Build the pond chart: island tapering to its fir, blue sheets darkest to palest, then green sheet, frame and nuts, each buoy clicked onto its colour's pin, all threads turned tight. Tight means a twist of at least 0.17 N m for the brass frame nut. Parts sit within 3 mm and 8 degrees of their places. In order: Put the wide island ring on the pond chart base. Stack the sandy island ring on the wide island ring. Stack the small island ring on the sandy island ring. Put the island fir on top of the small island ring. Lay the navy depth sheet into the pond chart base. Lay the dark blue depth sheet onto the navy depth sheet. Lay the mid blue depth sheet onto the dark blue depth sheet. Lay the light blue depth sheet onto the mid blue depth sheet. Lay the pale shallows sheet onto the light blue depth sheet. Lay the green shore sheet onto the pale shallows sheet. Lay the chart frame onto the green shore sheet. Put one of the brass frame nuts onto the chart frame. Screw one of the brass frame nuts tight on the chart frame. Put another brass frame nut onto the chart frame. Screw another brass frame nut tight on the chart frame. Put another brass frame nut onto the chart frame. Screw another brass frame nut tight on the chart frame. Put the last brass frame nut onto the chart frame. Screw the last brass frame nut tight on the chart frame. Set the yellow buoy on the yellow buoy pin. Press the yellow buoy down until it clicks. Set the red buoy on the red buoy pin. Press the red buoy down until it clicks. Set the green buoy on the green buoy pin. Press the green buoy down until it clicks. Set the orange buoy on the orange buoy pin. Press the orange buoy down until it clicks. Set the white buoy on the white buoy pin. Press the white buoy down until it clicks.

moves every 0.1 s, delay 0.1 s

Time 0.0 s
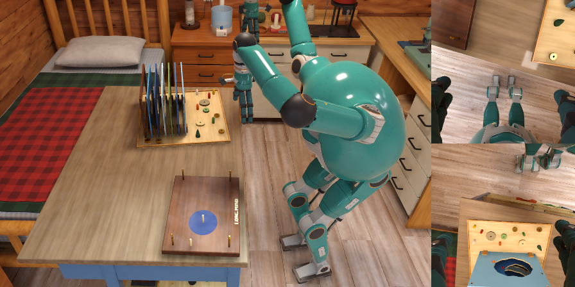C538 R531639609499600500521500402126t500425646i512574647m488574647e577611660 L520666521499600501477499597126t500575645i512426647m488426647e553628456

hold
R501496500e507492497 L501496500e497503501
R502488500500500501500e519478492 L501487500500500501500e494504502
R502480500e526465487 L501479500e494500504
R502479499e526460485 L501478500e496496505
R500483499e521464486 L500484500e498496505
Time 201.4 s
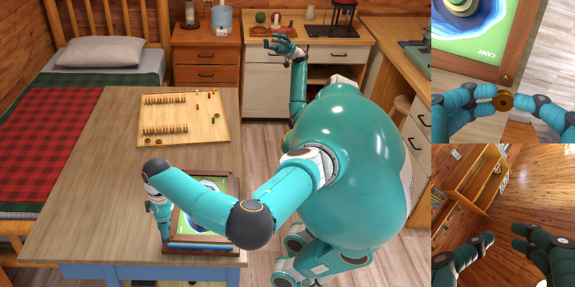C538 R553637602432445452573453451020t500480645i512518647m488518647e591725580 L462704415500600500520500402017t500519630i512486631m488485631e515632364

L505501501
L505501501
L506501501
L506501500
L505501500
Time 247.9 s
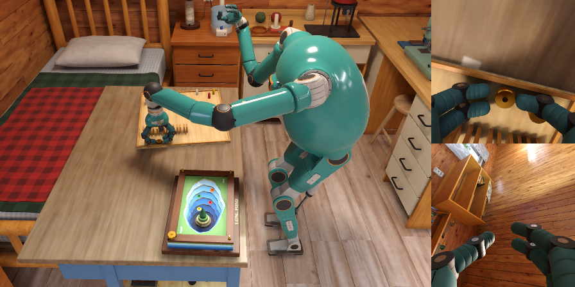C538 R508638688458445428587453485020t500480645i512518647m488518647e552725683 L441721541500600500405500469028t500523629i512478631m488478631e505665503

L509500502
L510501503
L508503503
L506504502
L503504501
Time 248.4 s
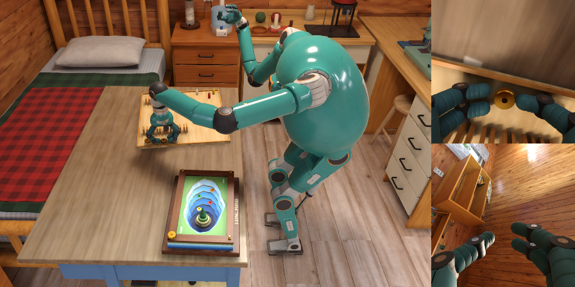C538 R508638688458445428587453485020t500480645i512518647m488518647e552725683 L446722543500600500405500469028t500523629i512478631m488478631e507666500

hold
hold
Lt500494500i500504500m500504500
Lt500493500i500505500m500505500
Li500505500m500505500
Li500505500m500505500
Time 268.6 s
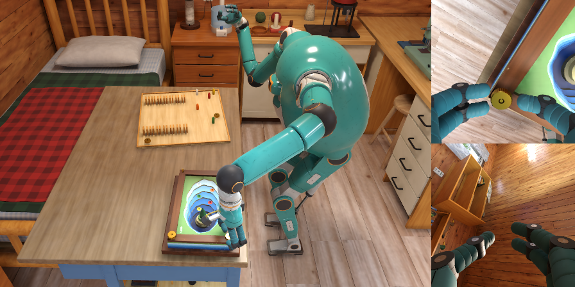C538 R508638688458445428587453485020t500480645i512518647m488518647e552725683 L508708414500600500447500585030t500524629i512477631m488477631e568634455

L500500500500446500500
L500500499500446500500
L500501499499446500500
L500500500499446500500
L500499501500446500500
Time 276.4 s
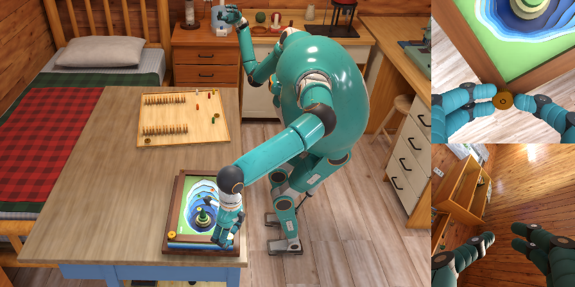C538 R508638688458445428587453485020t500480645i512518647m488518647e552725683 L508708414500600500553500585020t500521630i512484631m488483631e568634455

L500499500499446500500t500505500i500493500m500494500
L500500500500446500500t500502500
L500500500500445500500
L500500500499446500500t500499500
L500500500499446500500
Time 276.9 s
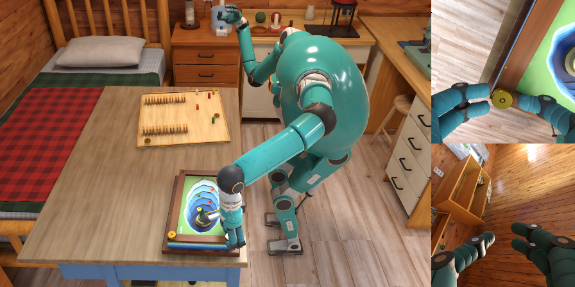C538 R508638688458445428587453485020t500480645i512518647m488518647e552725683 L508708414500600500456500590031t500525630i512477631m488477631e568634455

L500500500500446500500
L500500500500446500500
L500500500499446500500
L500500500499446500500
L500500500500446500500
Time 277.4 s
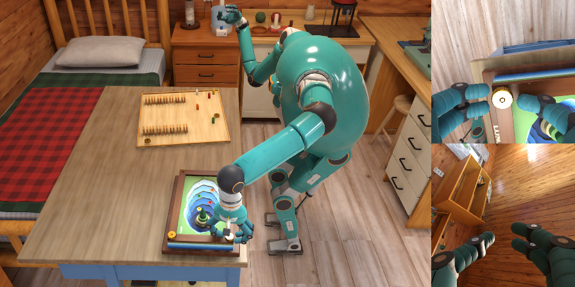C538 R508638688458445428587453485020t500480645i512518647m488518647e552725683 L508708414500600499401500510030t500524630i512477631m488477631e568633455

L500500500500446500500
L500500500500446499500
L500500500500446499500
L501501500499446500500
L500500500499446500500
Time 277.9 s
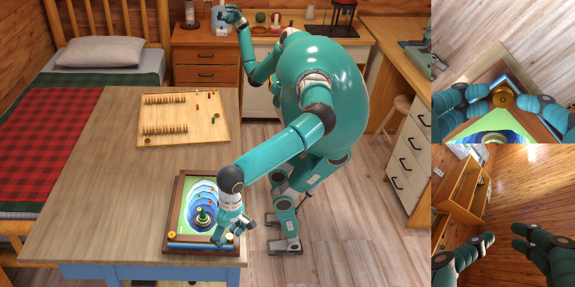C538 R508638688458445428587453485020t500480645i512518647m488518647e552725683 L508708414500600500438500421030t500524630i512477631m488477631e568634455

L500499500500446500500
L500501500500446500500
L500501500499447500500
L500501500500446500500t500499500i500501500m500501500
L500500500500446500500t500497499i500502499m500503499
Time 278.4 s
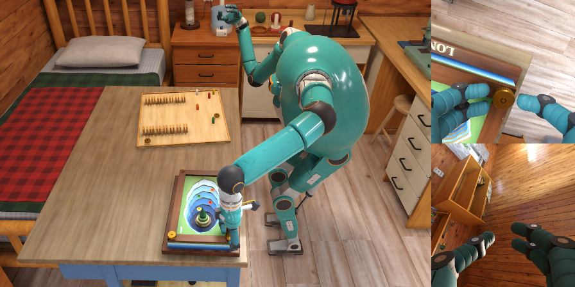C538 R508638688458445428587453485020t500480645i512518647m488518647e552725683 L508708414500600499534500406030t500524630i512477631m488477631e568633455

L500501500500446499500t500499500i500501500m500501500
L500501500500446499500t500498499i500502499m500502499
L500501500499446500500t500498500i500503500m500503500
L500499500499446500500t500496500i500505500m500505500
L500499500499449500500m500505500
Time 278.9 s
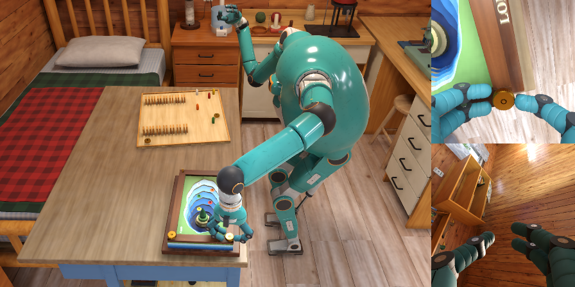C538 R508638688458445428587453485020t500480645i512518647m488518647e552725683 L508709414500600500598500479025t500521629i512480630m488480631e568634455

L500500500500468500500t500502500i500505500m500505500
Li500505500m500505500
Li500505500m500505500
L500501501500500500500t500499500i500501500m500501500
Lt500497499i500501499m500501499
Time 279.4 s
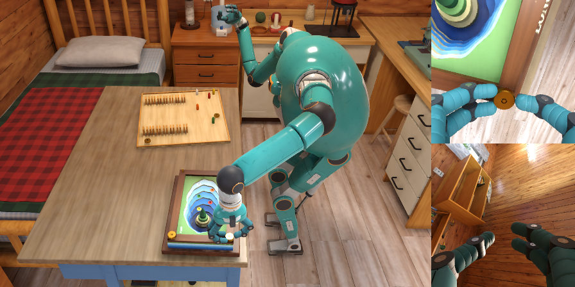C538 R508638688458445428587453485020t500480645i512518647m488518647e552725683 L508709414500600500598500518020t500522629i512486631m488486631e568634455

L501500500t500495498i500502498m500502498
L501500500500503500500t500493497i500504497m500505497
L500500500500519500500t500490495i500508495m500509495
L500500500500536500500t500491496i500508496
L500499500500543500500t500490496i500510496m500510496
L500499500500544500500i500509496
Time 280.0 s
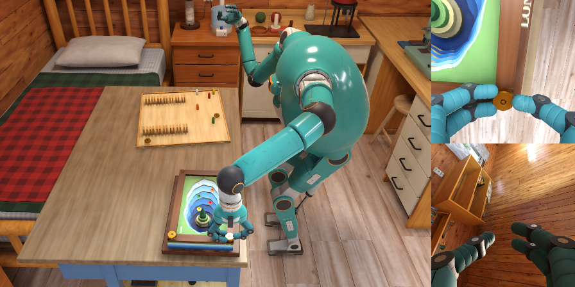C538 R508638688458445428587453485020t500480645i512518647m488518647e552725683 L508709414500600500600500490016t500519628i512486630m488486630e568634455

L499499500501545500500
L500499500501545500500
L500499500501545501500
L500499500500544500500
L499499500500544500500
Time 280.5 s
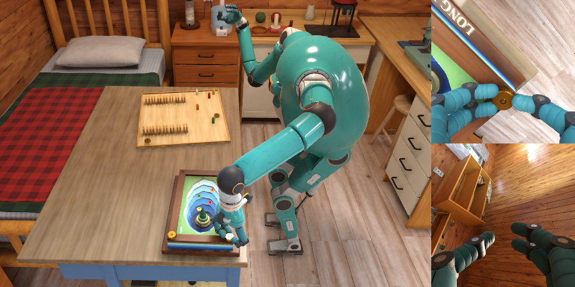C538 R508638688458445428587453485020t500480645i512518647m488518647e552725683 L508709414500600500559500420015t500518629i512487631m488486631e568634455

L499500500501545500500
L499499500501545500500t500490495i500509494m500510494
L500499500500544501500t500488494i500511494m500511494
L499499500500544501500t500487493i500512493m500512493
L499499501500545500500t500486493m500513493
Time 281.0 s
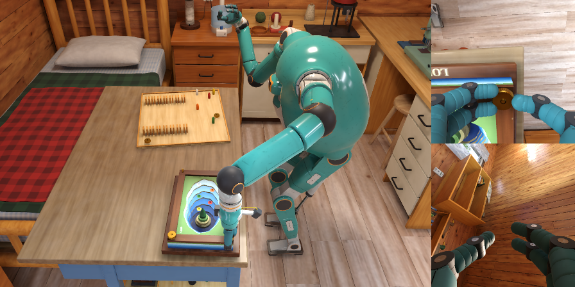C538 R508638688458445428587453485020t500480645i512518647m488518647e552725683 L508709414500600500480500402015t500518629i512487631m488487631e568633455

L499499501501544500500t500488494i500511493m500512494
L499499501501545500500t500487493i500513492m500513493
L500499501501545500500
L500499501500545500500
L500499501500544500500
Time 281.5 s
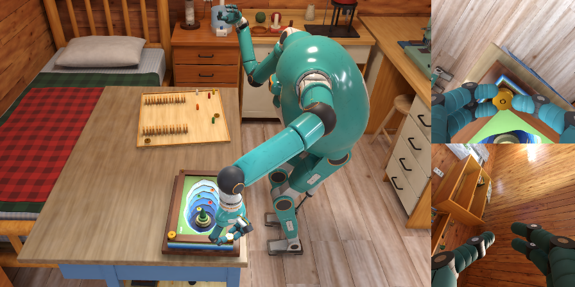C538 R508638688458445428587453485020t500480645i512518647m488518647e552725683 L508709414500600500414500450015t500518629i512487631m488486631e568634455

L499499501501544500500t500490495i500510494m500511494
L499499501501545500500
L500499501500544500500t500488494i500512493m500512493
L500499501500545500500t500487493i500513492m500513493
L500499501500545500500
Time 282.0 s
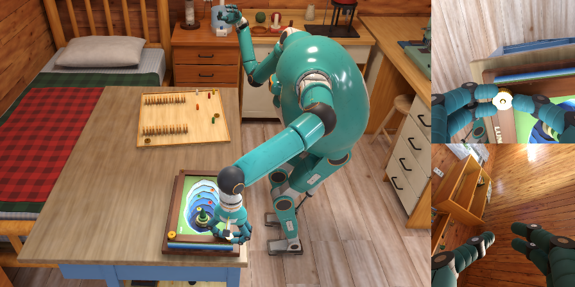C538 R508638688458445428587453485020t500480645i512518647m488518647e552725683 L508709414500600500405500530015t500518629i512487631m488486631e568634455

L500499501500545500500
L500499501500545500500
L499499500501545500500
L499499500500542500500
L500499500500532500500
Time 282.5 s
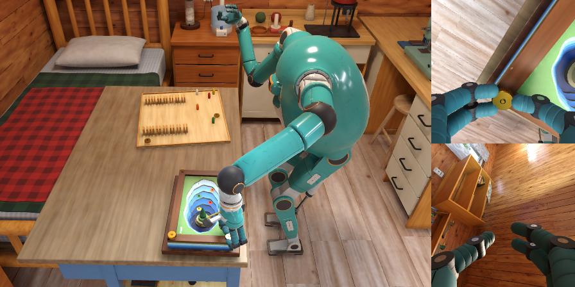C538 R508638688458445428587453485020t500480645i512518647m488518647e552725683 L508709414500600500459500591015t500518629i512487631m488487631e568634455

L500499500500522500500
L500500500500499500500
hold
hold
hold
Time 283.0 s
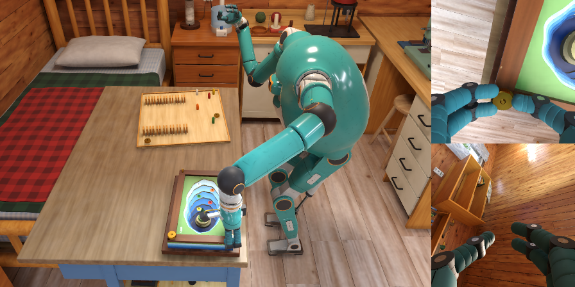C538 R508638688458445428587453485020t500480645i512518647m488518647e552725683 L508709414500600500482500598014t500518629i512487631m488487631e568634455

hold
L500500500500505500500t500488494i500512493
L500500500500511500500t500491496i500509494m500510495
L500500500500513500500
L500500500500512500500t500489494i500511493m500511494
L499500500500508500500t500487493i500512492m500512493
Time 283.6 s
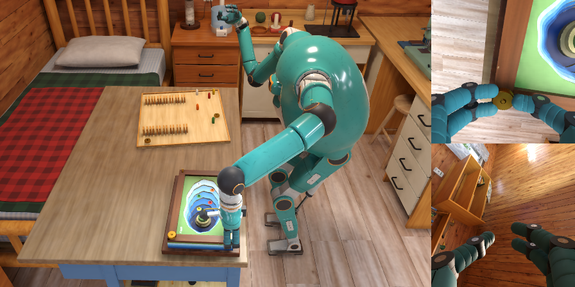C538 R508638688458445428587453485020t500480645i512518647m488518647e552725683 L508709414500600501494499600015t500518629i512487631m488487631e568634455

Li500513492m500513493
hold
hold
L500499500t500493497i500507497m500507497
Lt500499500i500501500m500501500
L500498500t500502500i500499500m500499500
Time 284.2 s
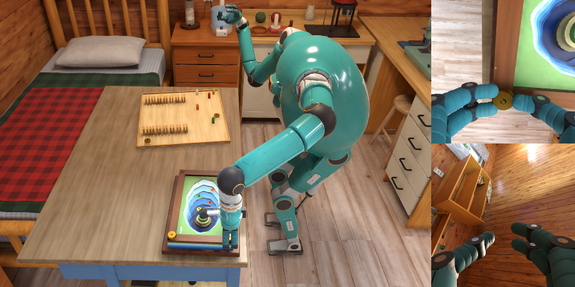C538 R508638688458445428587453485020t500480645i512518647m488518647e552725683 L508709414500600501501499600015t500518629i512487630m488487631e568634455

Lt500503499i500497499m500498499
L500497500t500504500i500497499m500497499
L499495501t500505501i500493499m500493499
L499486502500501500500t500502500i500494500m500493500
L496479506501503501500m500495500
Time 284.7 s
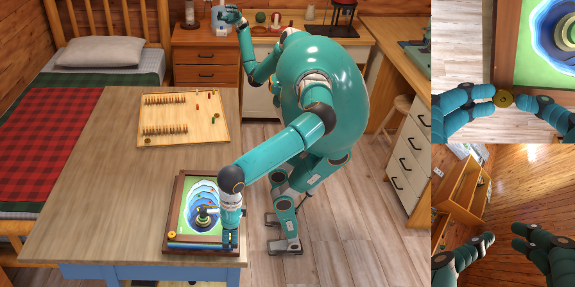C538 R508638688458445428587453485020t500480645i512518647m488518647e552725683 L508707414500600500501500600024t500523629i512482630m488482630e568634455

L486480521504509503500t500499500m500498500
L475486538508515505500
L469490547509518506500
L468492550509519506500
L469493553509521505500
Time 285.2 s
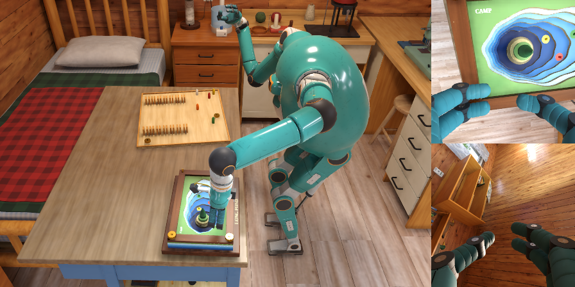C538 R508638688458445428587453485020t500480645i512518647m488518647e552725683 L498699428494599510521491597029t500524630i512478630m488478631e568632456

L471494553509521505500
L473495554508521505500
L475496555506521504500
L477497557505521504500
L479498557505521504500
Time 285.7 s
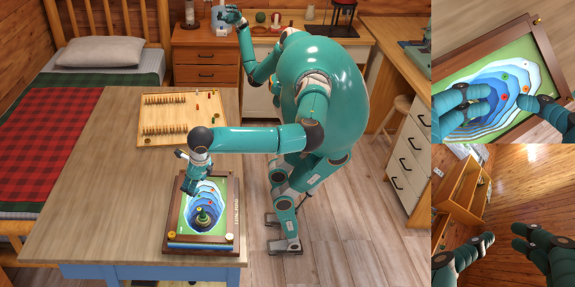C538 R508638688458445428587453485020t500480645i512518647m488518647e552725683 L483695458493596527558482579029t500524630i512478630m488478631e560648453

L482499558504522504500
L485499560503523504500
L488499560503523504500
L490500560502523503500
L493501561501524504500
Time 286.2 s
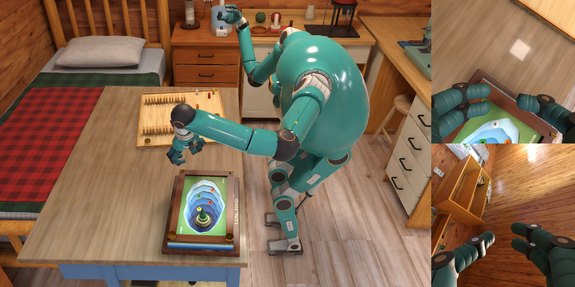C538 R508638688458445428587453485020t500480645i512518647m488518647e552725683 L474695491500594534587483547029t500524630i512478630m488478631e545660459

L496501562500525504500
L499502562500526504500e470507522
L502503562499527505500e471501523
L506504561498527505500e472503525
L510505561498527505500e473501527
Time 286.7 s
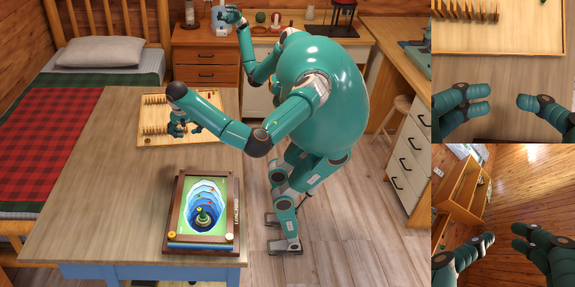C538 R508638688458444428587453485020t500480645i512518647m488518647e552725683 L472696524509595531600491501029t500524630i512478630m488478631e528665470

L514508561497528506500e474498528
L516509558496529506500
L520512558496530506500e475503534
L524513556496531507500e477496534
L528515553495531508500e479498537
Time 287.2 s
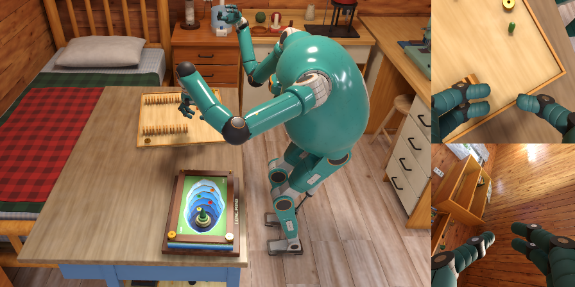C538 R508638688458444428587453485020t500480645i512518647m488518647e552725683 L480700557512598518586499450029t500524630i512478630m488478631e513666487

L530517551494532508500e480502541
L530518547495530508500e483495540
L529518542495528507500e485495540
L522512532496521506500e490499533
L515509522498514504500
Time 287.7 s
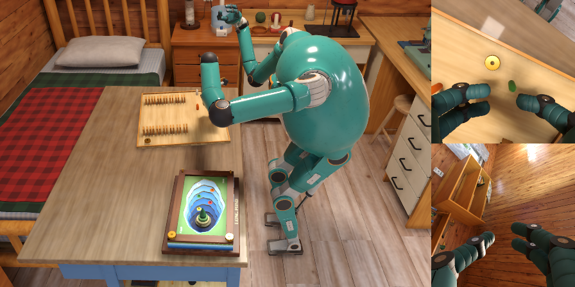C538 R508638688458445428587453485020t500480645i512518647m488518647e552725683 L496710583503600502545501411029t500524630i512478630m488478631e503663509

L507503510499507502500
L503502502
hold
hold
L499508500
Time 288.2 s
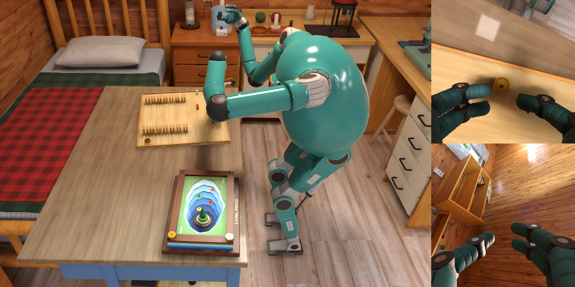C538 R508638688458445428587453485020t500480645i512518647m488518647e552725683 L500712589500600499532500405029t500524630i512478630m488478631e502664515

L499516501501500499500
L499520501
L499519501
L500517500
L500512500
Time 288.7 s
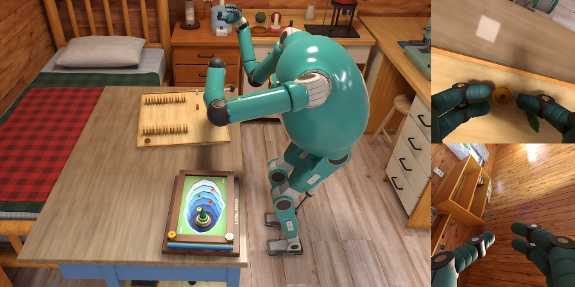C538 R508638688458445428587453485020t500480645i512518647m488518647e552725683 L499721589501600500532500405029t500524630i512478630m488478631e502669515

L500506500
hold
hold
Lt500494500i500505500m500505500
hold
L500501500i500505500m500505500
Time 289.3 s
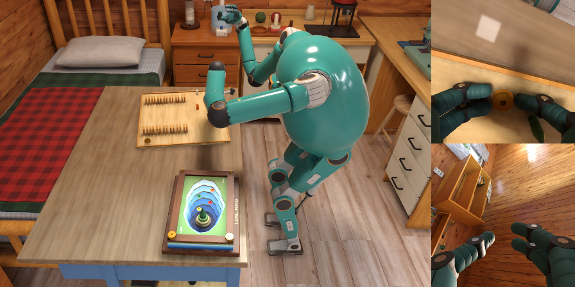C538 R508638688458445428587453485020t500480645i512518647m488518647e552725683 L499723589501600500532500405024t500521630i512480630m488480631e503670515

Lt500497500i500505500m500505500
Lt500503500i500505500m500500499
Lt500501499i500500499m500501499
Lt500499498i500500499m500502499
Lt500496498i500500499m500503499
Lt500498499m500502500
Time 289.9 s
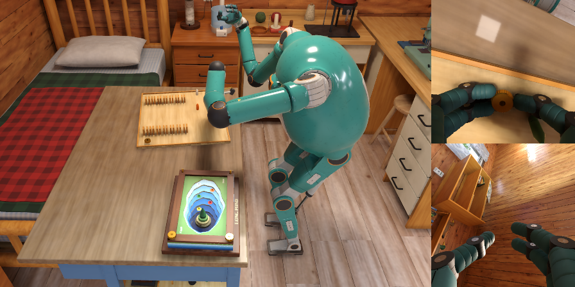C538 R508638688458445428587453485020t500480645i512518647m488518647e552725683 L499723589501600500532500405019t500519629i512484630m488483630e503670515

Lt500498500i500502500m500502500
Lt500497499m500503499
hold
Li500503499m500504499
Lt500497499
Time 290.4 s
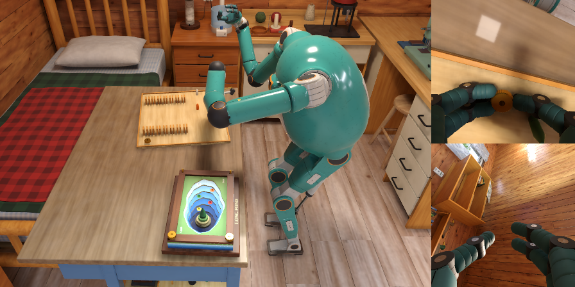C538 R508638688458445428587453485020t500480645i512518647m488518647e552725683 L499723589501600500532500405018t500519629i512484630m488483630e503670515

Lt500496499
L500497500
L500492500i500503499
L500486499500498500500m500504498
L499481498500494500500
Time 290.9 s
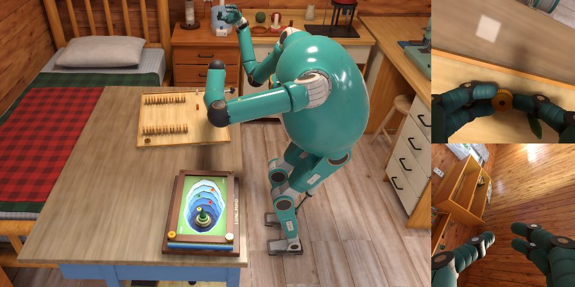C538 R508638688458445428587453485020t500480645i512518647m488518647e552725683 L499721589501600500533500406017t500518629i512485630m488484631e503670515

L499480496500487500500t500496498m500505498
L499485492500478500500
L498490490500470500500
L498493489500465500500
L498494488499462500500t500495498i500504498
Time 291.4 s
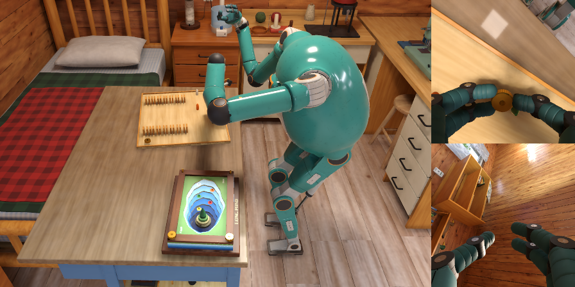C538 R508638688458445428587453485020t500480645i512518647m488518647e552725683 L499713585500600501566500425017t500518629i512485630m488484630e503665512

L498494488499461500500
L498494489500461500500
L498495489500461500500
L498495488500461500500
L498495487500461500500
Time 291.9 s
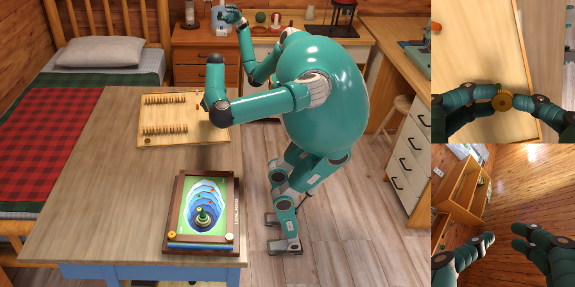C538 R508638688458445428587453485020t500480645i512518647m488518647e552725683 L498710579500600500599500488017t500518629i512485630m488484630e504664506

L499495486499461499500
L499495485499462499500e505489485
L499495483500462500500e507481481
L500495481500461500500e508485480
L501496481500461500500
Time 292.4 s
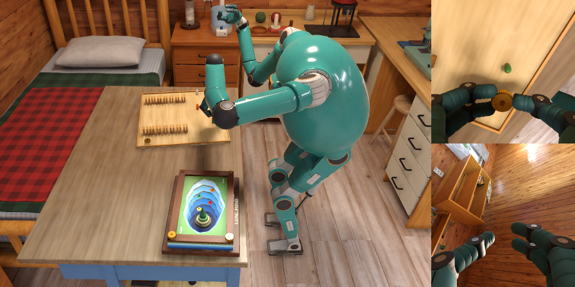C538 R508638688458445428587453485020t500480645i512518647m488518647e552725683 L497707571500600501582499558017t500518629i512485630m488484630e507660498

L500496480499461500500
L500495479499461500500
L501496479499461500500
L502497480500461500500
L502498480500461500500
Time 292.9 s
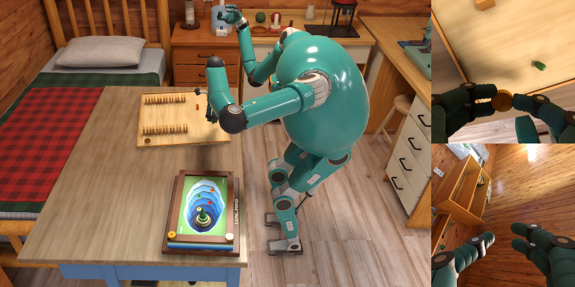C538 R508638688458445428587453485020t500480645i512518647m488518647e552725683 L498705559500600500521500598017t500518629i512485630m488484630e512657488

L501498480499462500500
L501497480499462500500e513491483
L501497480500461500500e515491482
L502498480500461500500e515492484
L502498480500461499500
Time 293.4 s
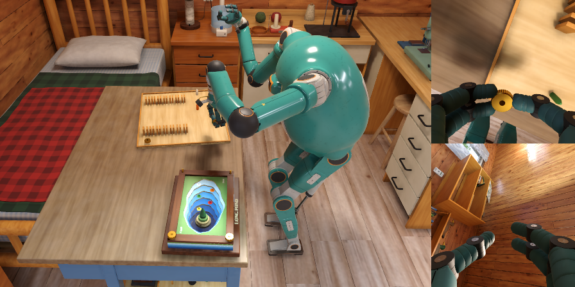C538 R508638688458445428587453485020t500480645i512518647m488518647e552725683 L498703548500600500450500587017t500518629i512485630m488484630e520653478

L502499480500461499500
L502498480499461500500
L503498479499461500500
L503498477500461500500
L503499476500462500500i500503499m500505497
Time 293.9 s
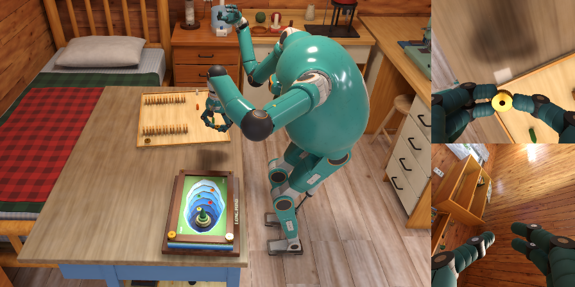C538 R508638688458445428587453485020t500480645i512518647m488518647e552725683 L500702537500600500405500531017t500518629i512485630m488484630e529650470

L503499474499462500500
L503499472499461499500
L503499471500461499500
L504499469500461500500
L505499466499461500500
